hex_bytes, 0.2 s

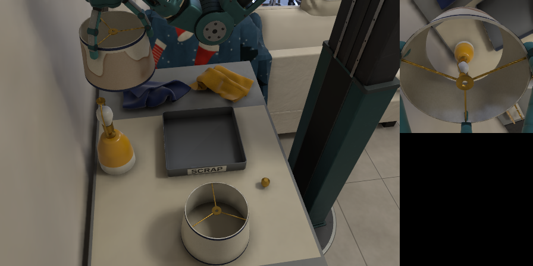R -214 504 769, -1 100 0, 60 0 -80, 148, tips 0 -90 148, 76 44 150, -75 43 150. Base. Camera 921, 0 75 66, 100 0 0

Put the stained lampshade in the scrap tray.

A4C7B190A7FA7FB86305080080F80780C7FF7FF800800800800800800
